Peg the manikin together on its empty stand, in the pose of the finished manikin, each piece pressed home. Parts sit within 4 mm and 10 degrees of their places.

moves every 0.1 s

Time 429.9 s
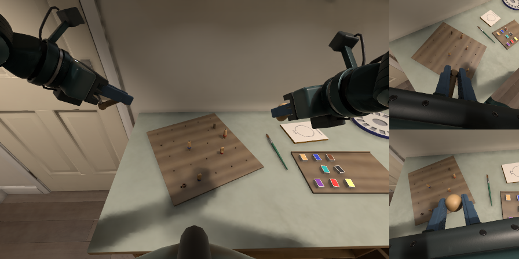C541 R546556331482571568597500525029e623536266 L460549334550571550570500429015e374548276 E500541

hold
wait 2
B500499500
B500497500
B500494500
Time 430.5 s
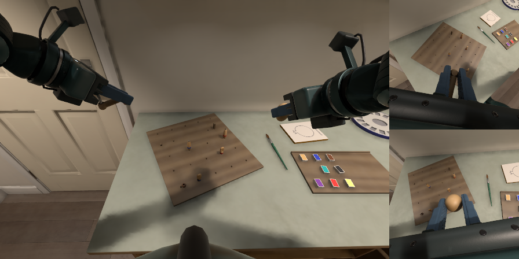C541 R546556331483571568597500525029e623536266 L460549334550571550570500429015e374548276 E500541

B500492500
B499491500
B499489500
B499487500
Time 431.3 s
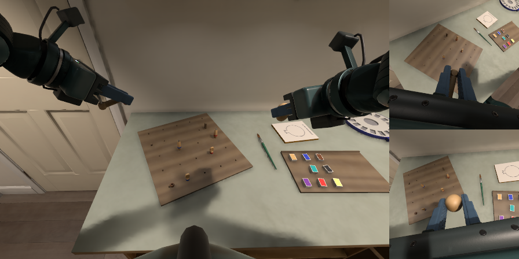C541 R546556331482571568597500525029e623536266 L460549334550571550570500429015e374548276 E500541

B499478500
B499477499
L500500500 B499476499
B499474499
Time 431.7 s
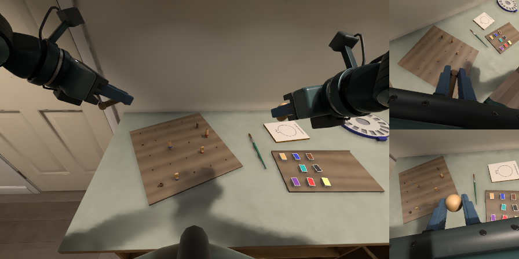C541 R546556331482571568597500525029e623536266 L460549334550571550570500429015e374548276 E500541

B499472500
B499471500
B499470500
B498469499
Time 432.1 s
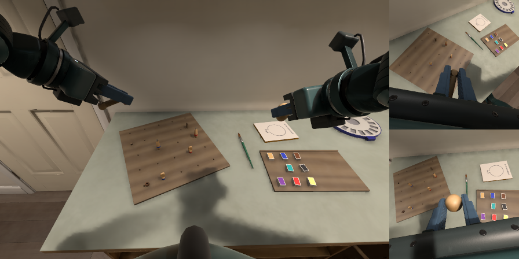C541 R546556331482571568597500525029e623536266 L460549334550571550570500429015e374548276 E500541

B498467499
B499466499
B499465500
B498464500
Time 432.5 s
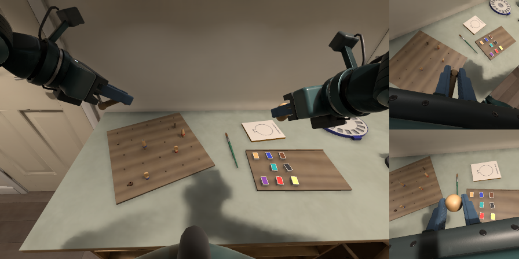C541 R546556331482571568597500525029e623536266 L460549334550571550570500429015e374548276 E500541

B498463499
B498462499
B499461499
B499460499
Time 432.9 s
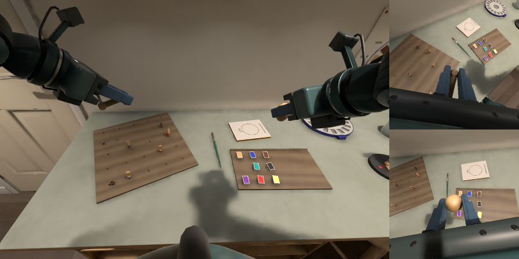C541 R546556331482571568597500525029e623536266 L460549334550571550570500429015e374548276 E500541

B498460499
B498459500
B498459500
B498459499
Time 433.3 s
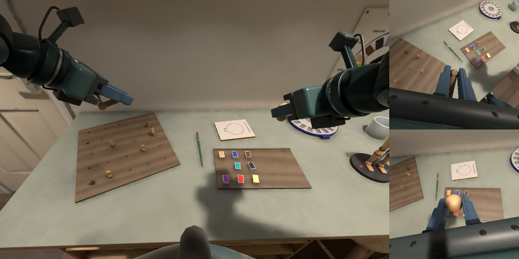C541 R546556331482571568597500525029e623536266 L460549334550571550570500429015e374548276 E500541

B498458499
B499458499
B499457499
B498458499
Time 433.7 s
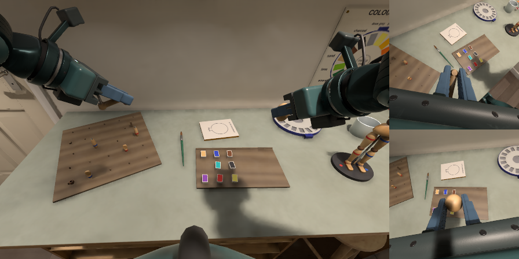C541 R546556331482571568597500525029e623536266 L460549334550571550570500429015e374548276 E500541

B498458499
B498458499
B498458500
B498458500
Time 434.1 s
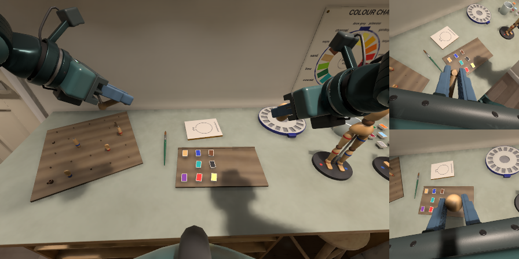C541 R546556331482571568597500525029e623536266 L460549334550571550570500429015e374548276 E500541

B498458499
B498459499
B498460499
B499460499
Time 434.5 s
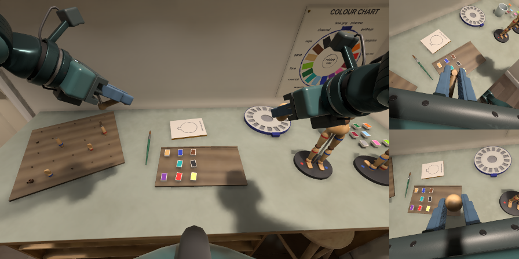C541 R546556331482571568597500525029e625536266 L460549334550571550570500429015e376548276 E500541

B499461499
B499462500
B498463500
B498463499
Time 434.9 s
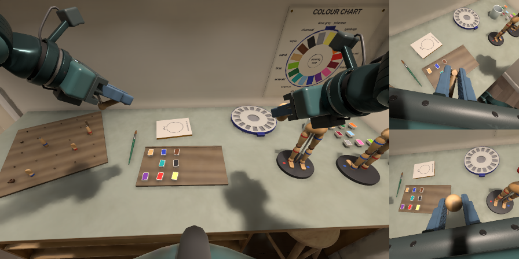C541 R546556331482571568597500525029e623536266 L460549334550571550570500429015e374548276 E500541

B498464499
B499465499
B499466500
B499468499
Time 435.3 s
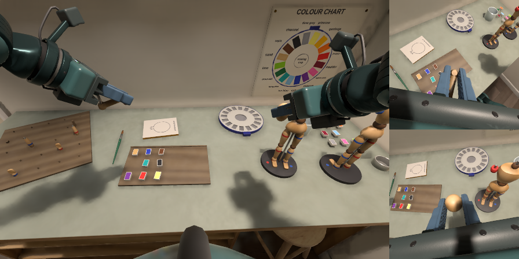C541 R546556331482571568597500525029e623536266 L460549334550571550570500429015e374548276 E500541

B498469499
B498470499
B499471500
B499473500
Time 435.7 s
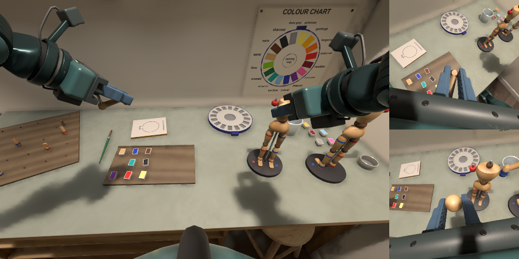C541 R546556331482571568597500525029e623536266 L460549334550571550570500429015e374548276 E500541

B499475500
B499476499
B499478499
B499479500
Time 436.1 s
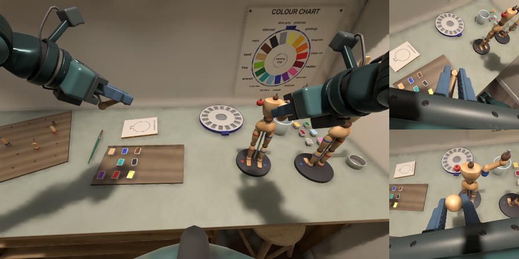C541 R546556331482571568597500525029e623536266 L460549334550571550570500429015e374548276 E500541

B499481500
B499483500
B500485500
B500486500
